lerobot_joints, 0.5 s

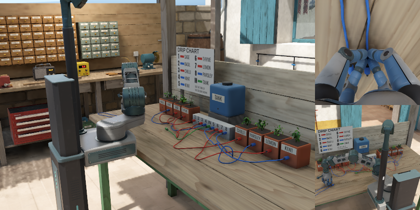R joints -20 -49 58 57 0 64 93, 394 542 860, 0 1 -100, 92 -39 0, 7, tips 0 -12 159, 12 0 160, 0 14 160, -13 0 160. Torso joints 593. Base. Camera -435 -1427 1466, 45 86 -24, 88 -48 -3
{"j1.pos": -20.4, "j2.pos": -49.3, "j3.pos": 58.2, "j4.pos": 57.4, "j5.pos": 0.0, "j6.pos": 64.1, "j7.pos": 93.0, "grip.pos": 4, "thumb_x.pos": 0.0, "thumb_y.pos": -12.2, "thumb_z.pos": 159.1, "index_x.pos": 12.5, "index_y.pos": 0.0, "index_z.pos": 160.2, "middle_x.pos": 0.0, "middle_y.pos": 13.6, "middle_z.pos": 159.9, "ring_x.pos": -13.0, "ring_y.pos": 0.0, "ring_z.pos": 160.1, "t1.pos": 592.7, "forward.pos": 0.0, "left.pos": 0.0, "turn_left.pos": 0.0}

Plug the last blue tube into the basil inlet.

{"j1.pos": -20.6, "j2.pos": -49.0, "j3.pos": 56.1, "j4.pos": 57.7, "j5.pos": -0.3, "j6.pos": 66.2, "j7.pos": 93.1, "grip.pos": 0, "thumb_x.pos": 0.0, "thumb_y.pos": -4.2, "thumb_z.pos": 156.1, "index_x.pos": 2.5, "index_y.pos": 0.0, "index_z.pos": 155.2, "middle_x.pos": 0.0, "middle_y.pos": 3.6, "middle_z.pos": 154.9, "ring_x.pos": -3.0, "ring_y.pos": 0.0, "ring_z.pos": 155.1, "t1.pos": 592.5, "forward.pos": 0.0, "left.pos": 0.0, "turn_left.pos": 0.0}
